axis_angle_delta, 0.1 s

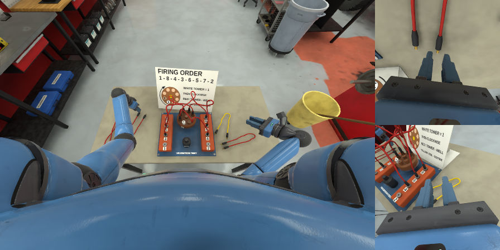R 433 -350 222, 65 61 -44, 68 -73 0, 23. L 618 375 54, 19 -8 -98, 40 92 0, 23. Base. Head 0 63. Camera 94 0 832, 45 0 -89, 0 -100 0

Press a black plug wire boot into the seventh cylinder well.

right position: 0.0 0.0 0.0
left position: -1.8 0.7 1.3; rotation: -0.45 -0.89 0.00 2.2
base: 0.0 0.0 0.0
